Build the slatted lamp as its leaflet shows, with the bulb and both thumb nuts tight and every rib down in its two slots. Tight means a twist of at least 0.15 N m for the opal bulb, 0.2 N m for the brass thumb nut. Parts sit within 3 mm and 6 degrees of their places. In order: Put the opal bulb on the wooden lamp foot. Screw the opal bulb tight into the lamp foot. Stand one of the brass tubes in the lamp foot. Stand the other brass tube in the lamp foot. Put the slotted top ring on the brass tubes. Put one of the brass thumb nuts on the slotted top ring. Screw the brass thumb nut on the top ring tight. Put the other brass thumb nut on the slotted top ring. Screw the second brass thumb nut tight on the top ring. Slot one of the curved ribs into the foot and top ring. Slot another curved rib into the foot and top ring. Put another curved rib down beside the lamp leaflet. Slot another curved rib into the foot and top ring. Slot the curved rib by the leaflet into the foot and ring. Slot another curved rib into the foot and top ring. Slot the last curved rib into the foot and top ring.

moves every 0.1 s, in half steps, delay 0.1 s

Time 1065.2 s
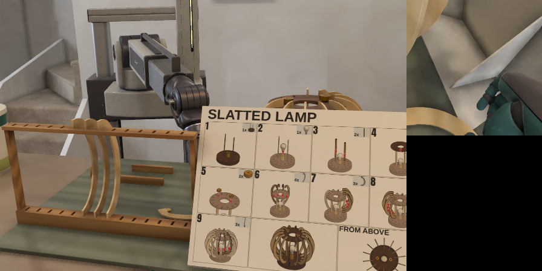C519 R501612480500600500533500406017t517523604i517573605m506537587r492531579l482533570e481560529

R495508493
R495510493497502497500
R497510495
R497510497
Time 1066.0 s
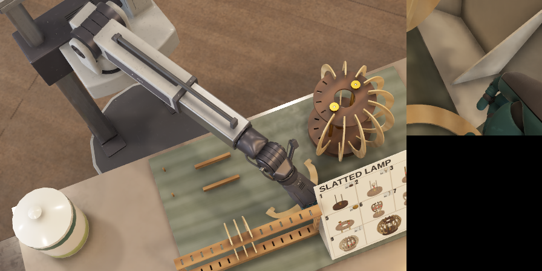C566 R519937383502600499578498438017t517523604i517573605m506537587r492531579l482533570e475886413

R498512499
R498512499
R499512498
R499512498
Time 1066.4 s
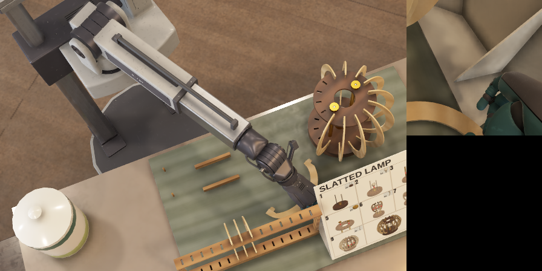C566 R519940383502600499578498438017t517523604i517573605m506537587r492531579l482533570e475888413

R499512498
R499510496
R497508497
R498506499
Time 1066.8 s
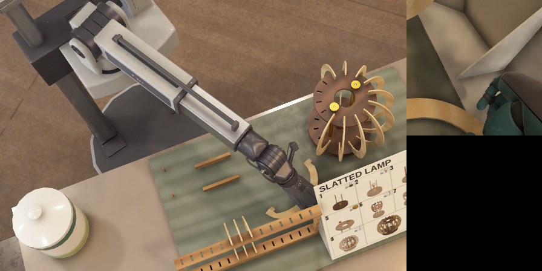C566 R519942382502600499578498438017t517523604i517573605m506537587r492531579l482533570e475890413

R498506499
R499506498
R499508498
R498508499
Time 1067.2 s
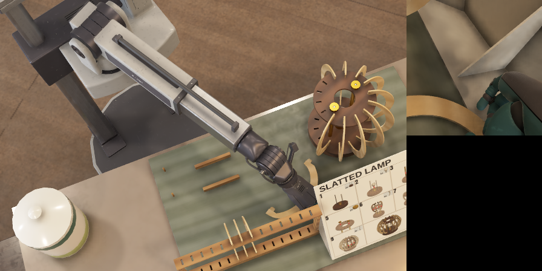C566 R519944383502600499578498438017t517523604i517573605m506537587r492531579l482533570e475891413

R498506499
R499500498i500500501
hold
R498500499
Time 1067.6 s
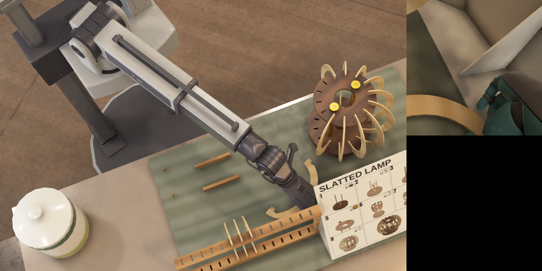C566 R519944383502600499578498438017t517523604i517573605m506537587r492531579l482533570e475891413

Ri499501501
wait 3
R498502499497502497500
R498504499494502495500
R498502499496500495500
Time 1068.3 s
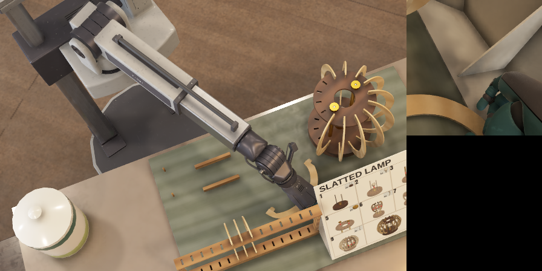C566 R519944383504600497578495437017t517523604i517574605m506537587r492531579l482533570e473892415

hold
R499502496
Ri500499500
hold
R499502498
hold
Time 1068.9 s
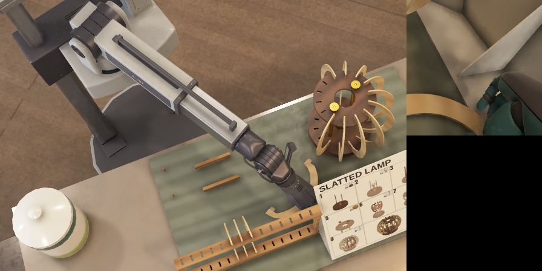C566 R519944383505600496578494438017t517523604i517573605m506537587r492531579l482533570e473892415

hold
Rt500502500i500497500
Rt501505500i501495500
hold
Ri501495500
Rt500502500i500495500
Ri500495500
